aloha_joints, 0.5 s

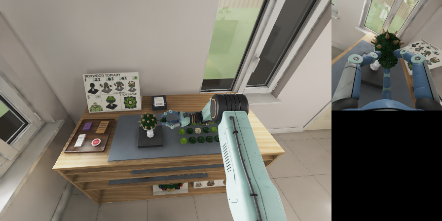R joints 24 60 78 84 95 -56, 573 1 947, 27 96 -4, 96 -27 0, 33, tips 0 -22 146, 23 13 147, -22 13 146. Torso joints 269. Base. Head -20 42. Camera 52 181 1526, 70 -25 -67, -34 -94 0
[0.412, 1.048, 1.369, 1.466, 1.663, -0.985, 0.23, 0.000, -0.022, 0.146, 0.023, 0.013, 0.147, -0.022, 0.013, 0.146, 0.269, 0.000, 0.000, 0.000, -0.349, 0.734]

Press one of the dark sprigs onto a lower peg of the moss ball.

[0.408, 1.048, 1.369, 1.469, 1.661, -0.985, 0.13, 0.000, -0.005, 0.138, -0.005, 0.001, 0.132, 0.003, 0.004, 0.133, 0.269, 0.000, 0.000, 0.000, -0.346, 0.735]
